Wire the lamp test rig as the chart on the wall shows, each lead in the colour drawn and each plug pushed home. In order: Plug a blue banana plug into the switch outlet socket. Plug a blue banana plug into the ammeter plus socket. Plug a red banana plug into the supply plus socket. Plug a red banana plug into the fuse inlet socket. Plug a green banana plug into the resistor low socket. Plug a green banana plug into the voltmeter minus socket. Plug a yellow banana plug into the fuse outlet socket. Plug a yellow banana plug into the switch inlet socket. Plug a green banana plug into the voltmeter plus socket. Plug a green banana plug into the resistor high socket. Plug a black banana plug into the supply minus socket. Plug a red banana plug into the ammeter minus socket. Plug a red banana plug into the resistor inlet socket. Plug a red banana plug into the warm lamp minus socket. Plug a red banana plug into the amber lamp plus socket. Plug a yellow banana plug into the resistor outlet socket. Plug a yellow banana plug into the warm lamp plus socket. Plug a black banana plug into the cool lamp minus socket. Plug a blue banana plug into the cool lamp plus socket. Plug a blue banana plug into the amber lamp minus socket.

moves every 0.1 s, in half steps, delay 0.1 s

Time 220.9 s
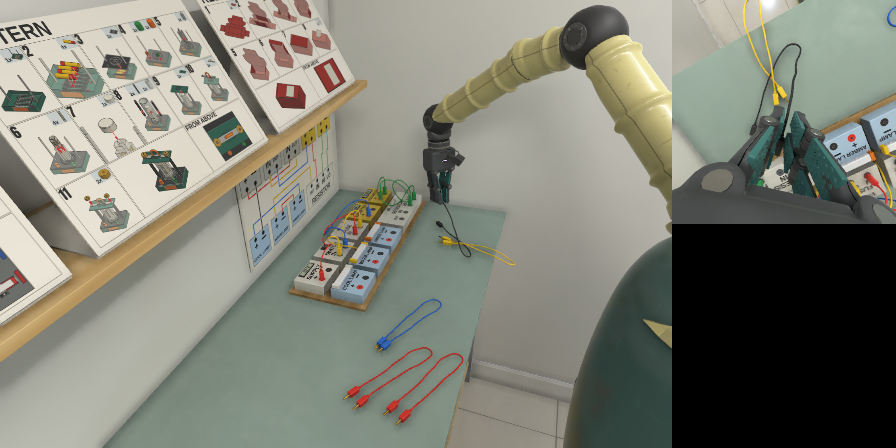C530 R567660570505599485407499464011e619541493

R482418401450534487500
R483430399449534489500e512492497
R483438395449534493500e522492502
R479448396449534497500e528494503
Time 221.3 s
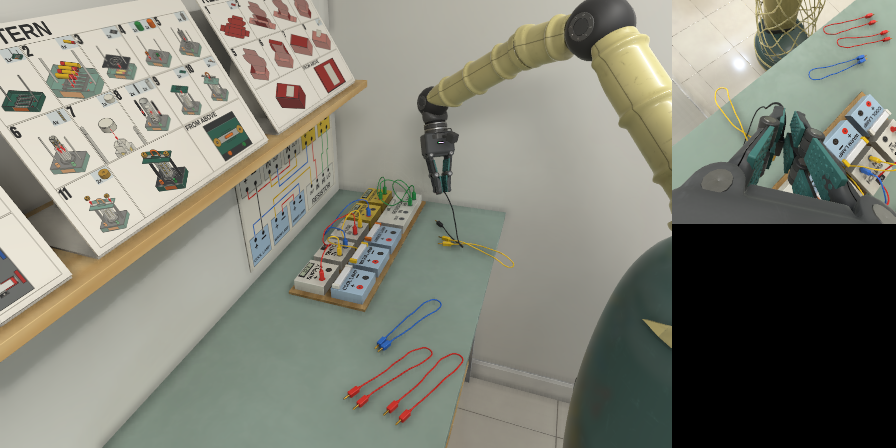C530 R563642545504584446400500492011e621536489

R475456396448534499500e535496506
R471466396448534503500
R469474401450534507500
R471480400451534509500
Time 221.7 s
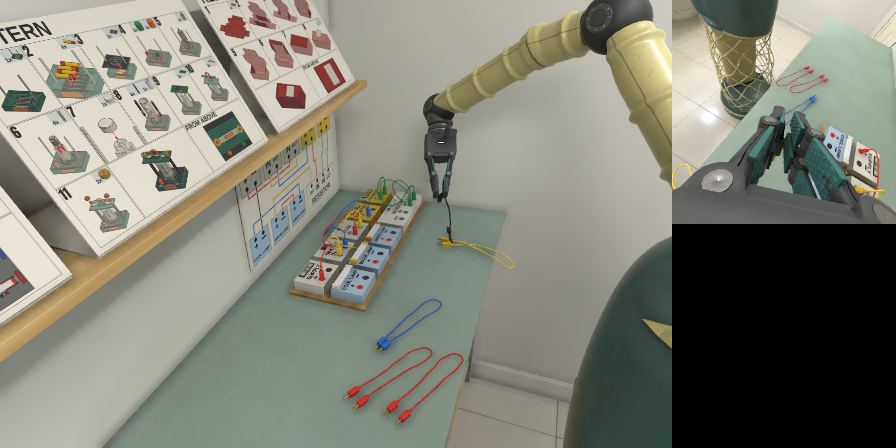C530 R557634523485560421402500518011e629534490

R471486400451534513500
R469494401453534515500
R467500401458534517500
R463508397467536516500
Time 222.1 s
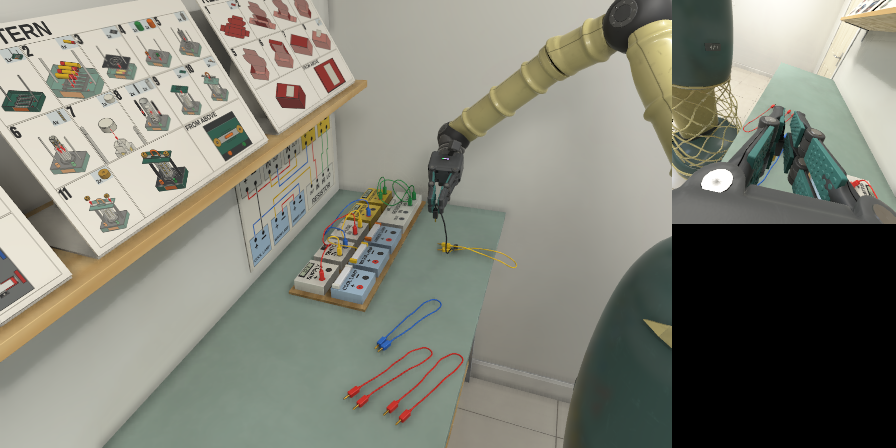C530 R551632503463532413408500539011e638535492

R457516394475536515500e543506510
R439522402485536510500e517504506
R419526418492536505500e495508507
R401532458498536500500
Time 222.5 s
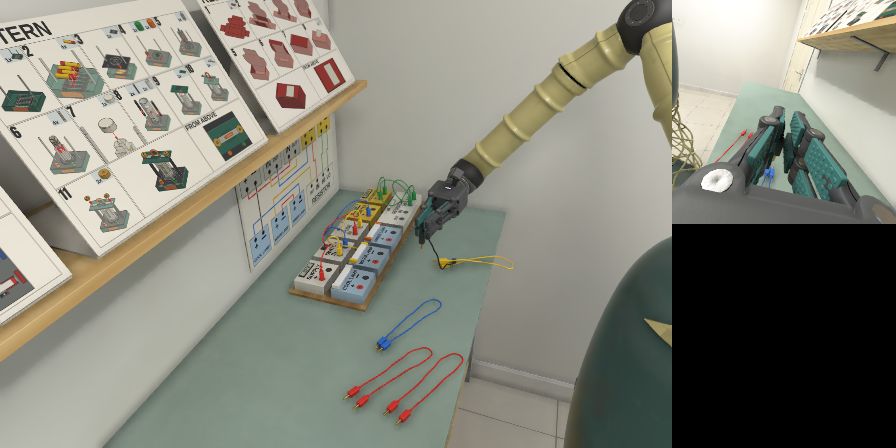C530 R539636482439514422421500562011e646537495

R394538501500536500500
R398538543502536500500
R409536572500536500500e467542526
R421534587500536500500e470542525
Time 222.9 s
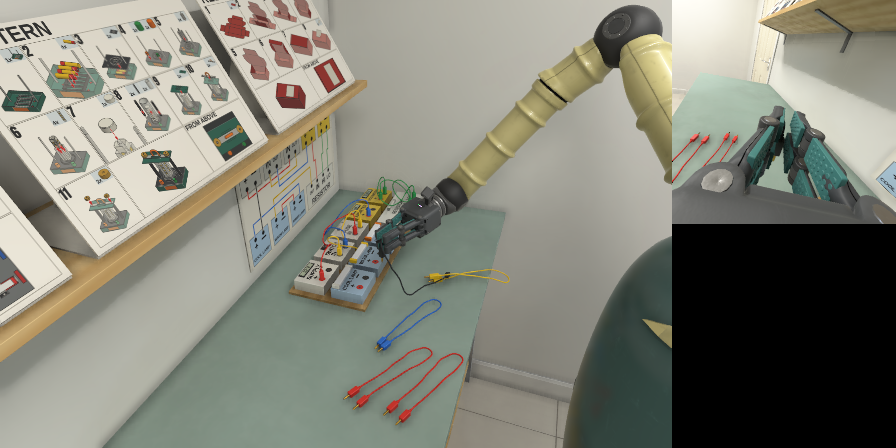C530 R517644485421513440439500579011e639543499

R425534592502538500500e474544525
R429536594500538500500e476546525
R431538594500538500500
R433546590500536500500
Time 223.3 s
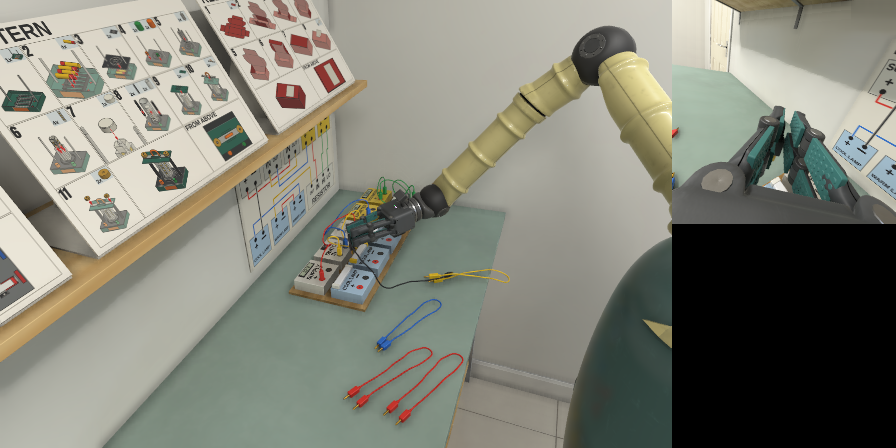C530 R501651505408513462462500592011e632553504

R436556583500534500500e465560526
R449566566500530498500
R461570546502524498500
R479566528502516500500
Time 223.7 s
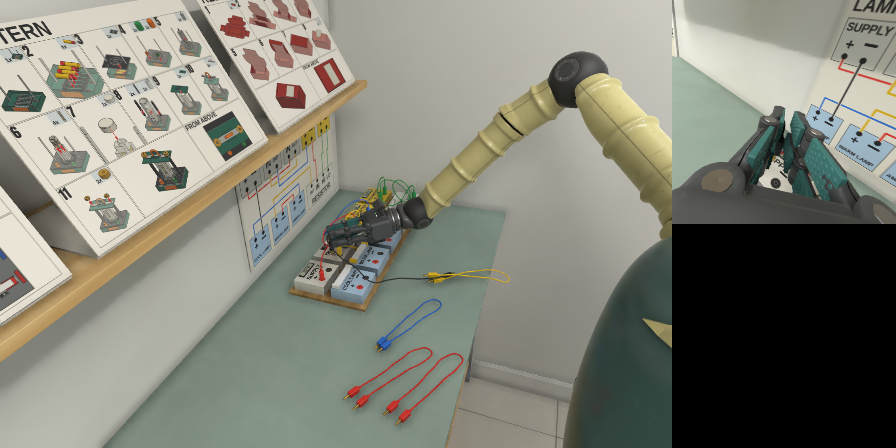C530 R488664521402514483483501598011e624565509

R492558517500510500500
R499544508
R500528500e488518503
R500512498
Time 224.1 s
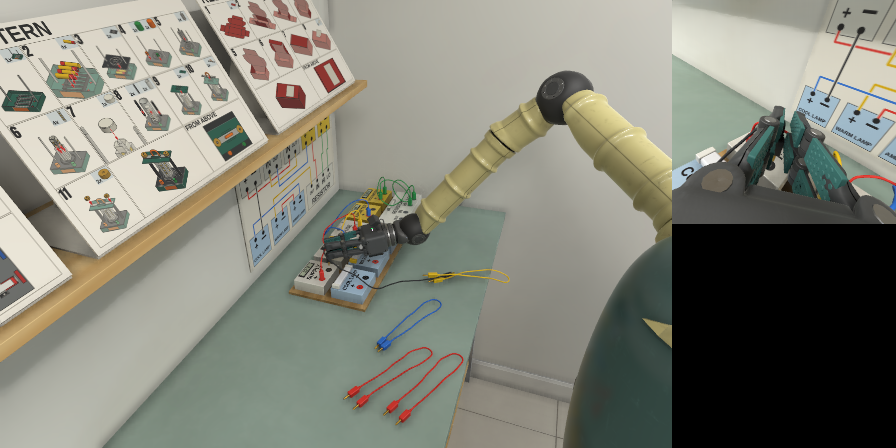C530 R486675524402513489489500599011e619576513

R500504498
hold
hold
hold
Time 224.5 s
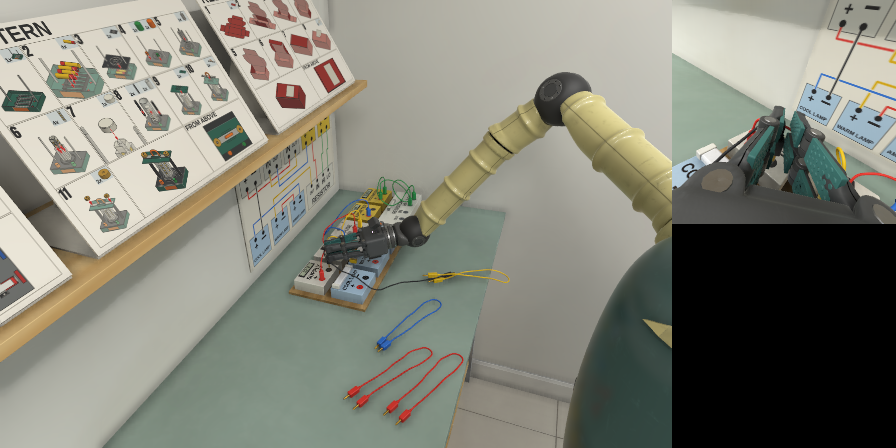C530 R486676524402514489489500599011e619576513

R498504496
R495506494
R496506496
R498504498
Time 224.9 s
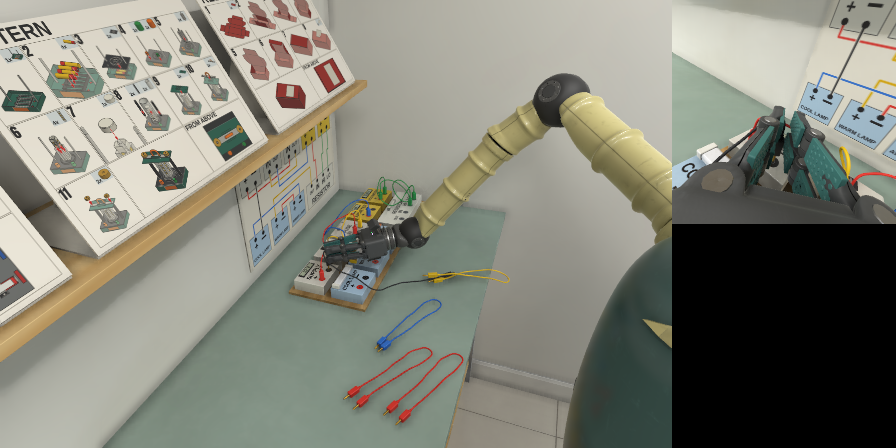C530 R485677523402514489489500599011e618577513

R500502498
R500502500
R500504500
R500504498
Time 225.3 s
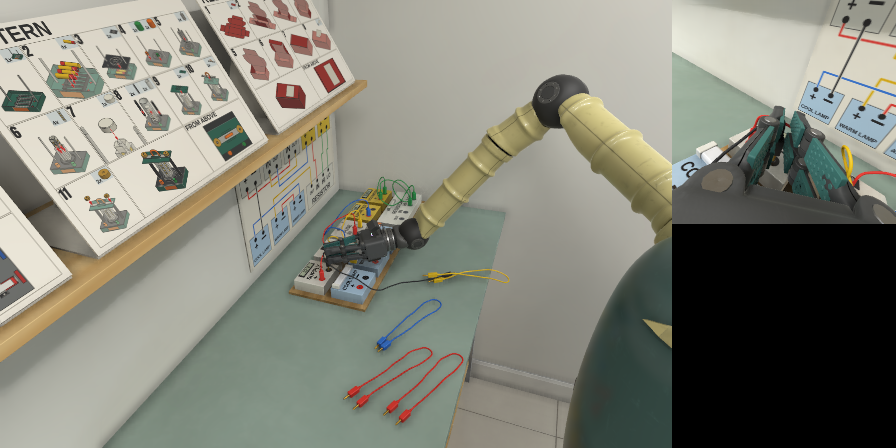C530 R485678524402514489489500599011e618578513

R500506498
R500508498
R500512498
R500514498
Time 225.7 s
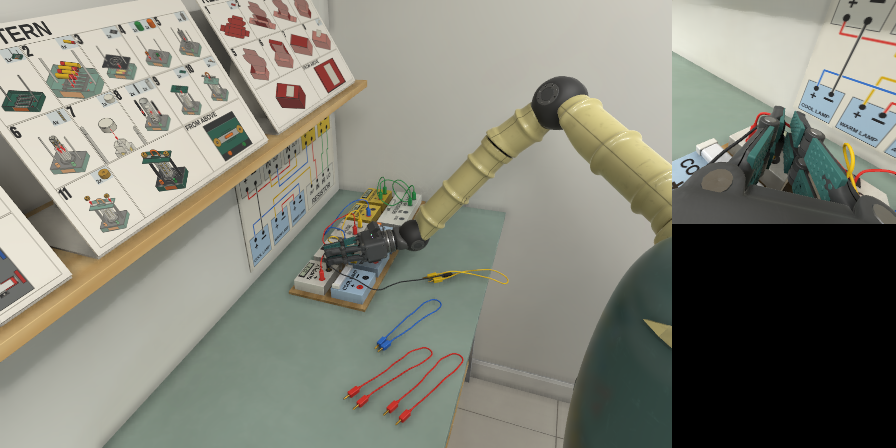C530 R486679523402513489489500599011e618579513

R500514498
R500514498
R498514498
R498514498
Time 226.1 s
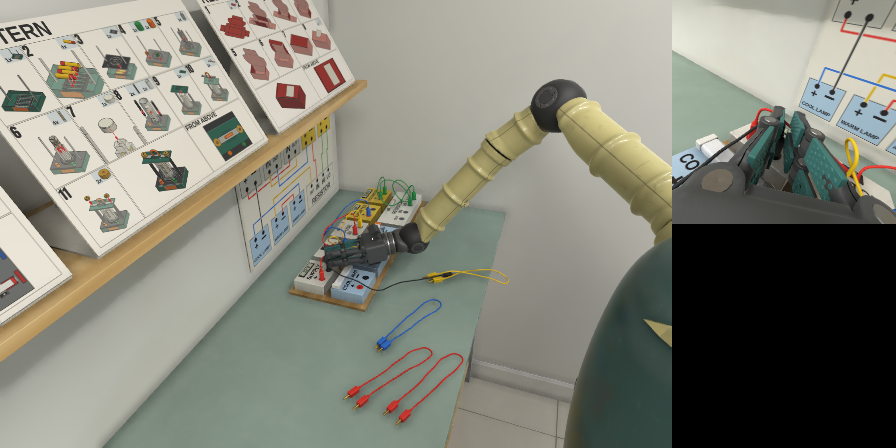C530 R486681523401513489489500599011e618580514

R500510498
R500512498
R500516498
R498502500500500500500
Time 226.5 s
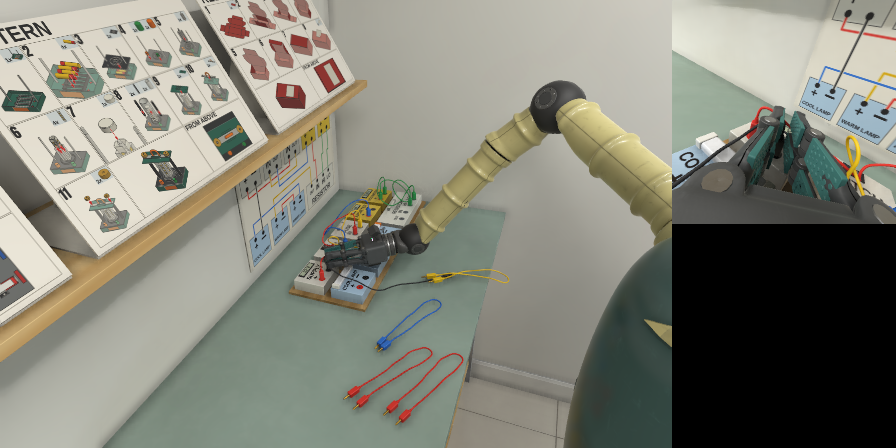C530 R486681523401512489489500599011e617581514

R498502498500500498500
hold
hold
hold
hold
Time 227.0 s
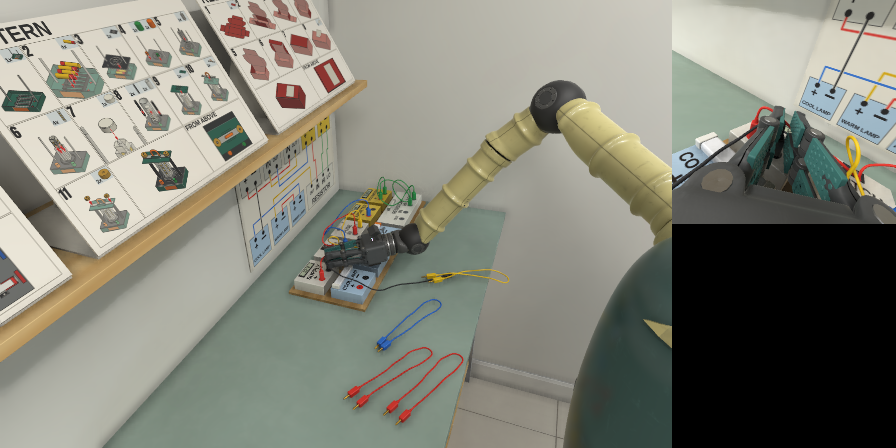C530 R486681523401513489489500599011e618581514

R500500500
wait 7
R500500500500500500514
R500500500500500500511
hold
hold
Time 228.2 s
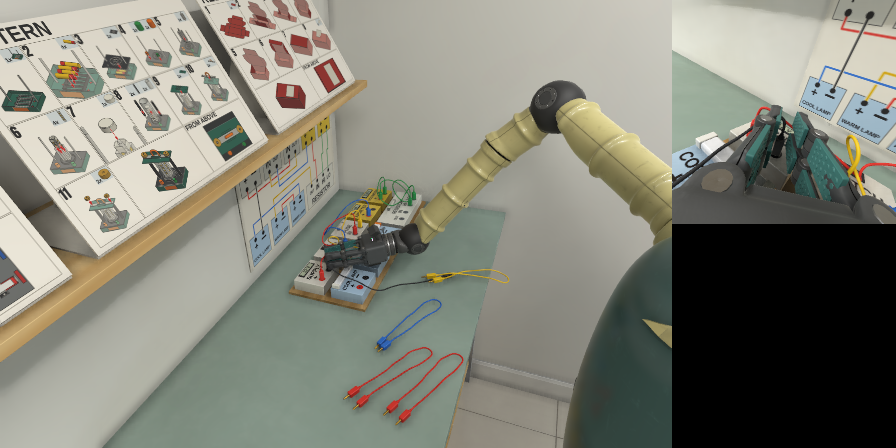C530 R486681524401513489489500599024e618581514

hold
R502498498
R508500497
R518496500
R532488503
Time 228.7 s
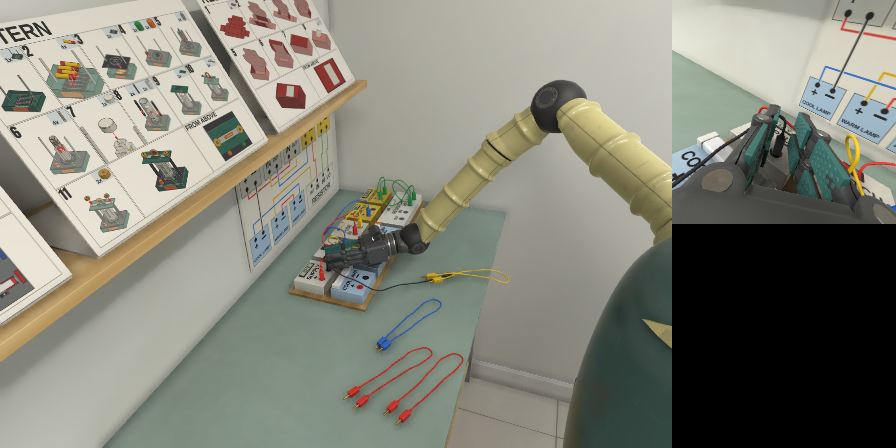C530 R486681523401513489489500599022e618581514

R549480505499498494500
R559472506501498490508
R555452504502500482500
R544436501503500474514e527390455
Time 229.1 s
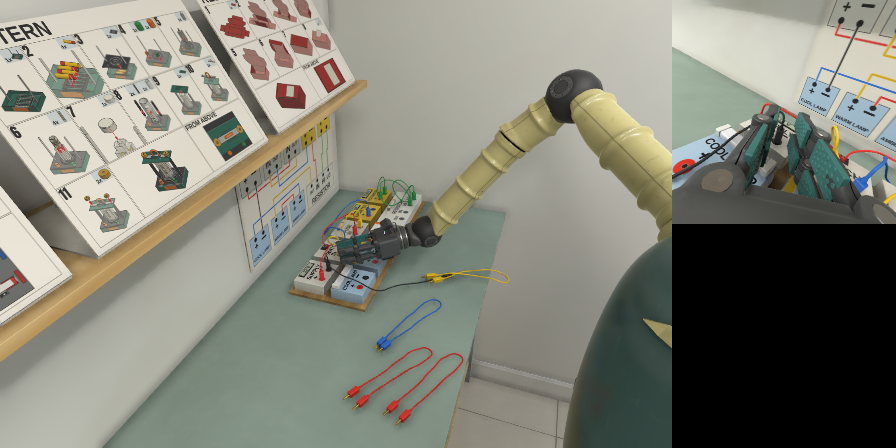C530 R496677525402517489489500599022e627574514

R528426499505498467500
R514430499504498465500
R506446501503500472500
R500466504502500480500
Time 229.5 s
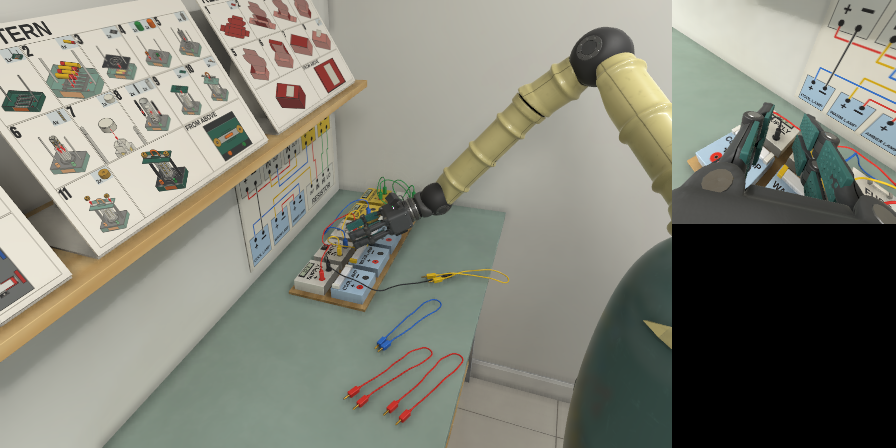C530 R504661525409540489488500599036e629546499

R498484502503500488500
R498494500502500496500
hold
hold
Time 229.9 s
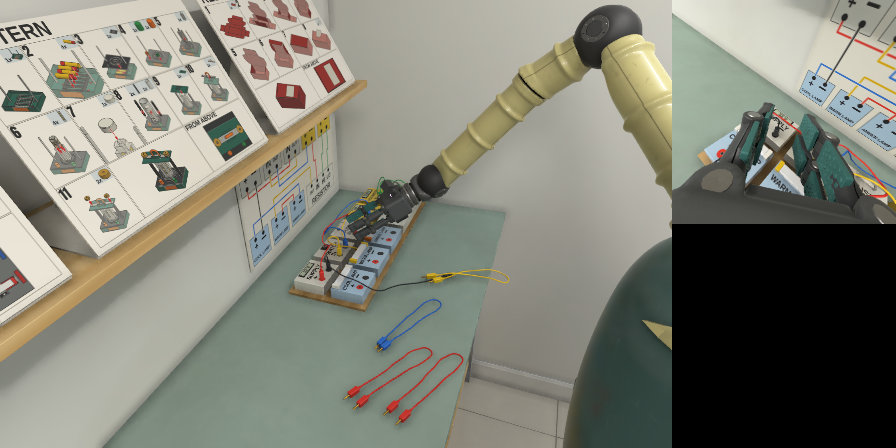C530 R504658525412547490488500599036e627542496

hold
hold
R497500494502498500500
R497502486504494500500
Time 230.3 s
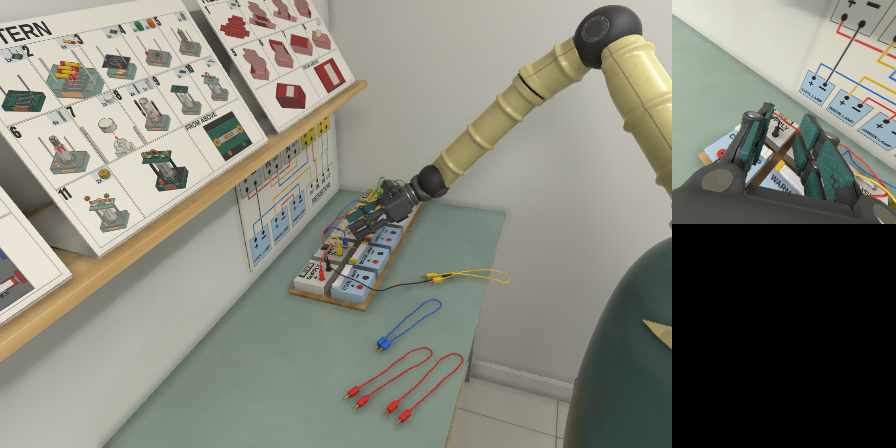C530 R504658525412546490488500599036e627542496

R494504477508490497500
R491504469510486497500e490498497
R490504461512482497500e492500499
R489508455514478497500e485498496
